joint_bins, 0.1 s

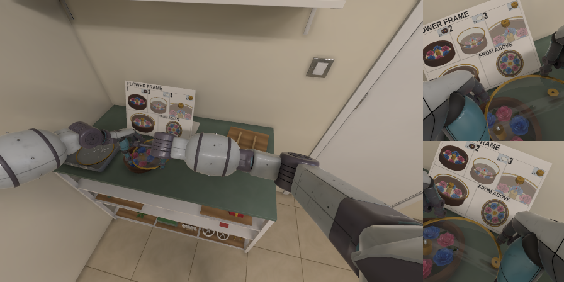R joints 59 18 -73 100 13 -87 96, 655 117 90, 8 22 -97, 94 -33 0, 80, tips 21 -14 151, 22 119 156, 8 54 93. L joints 75 59 -88 94 74 -32 23, 708 270 87, -7 -22 -97, -94 33 0, 77, tips 21 11 152, 22 -119 155, 8 -54 93. Torso joints 554. Base. Head -9 48. Camera 126 -12 732, 67 -11 -74, -16 -99 0

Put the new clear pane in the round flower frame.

130 121 128 119 128 129 128 140 128 128 128 128 128 128 128 128 128 127 128 129 120 141 130 110 133 128 128 128 128 128 128 128 128 128 128 128 128 128 128 128
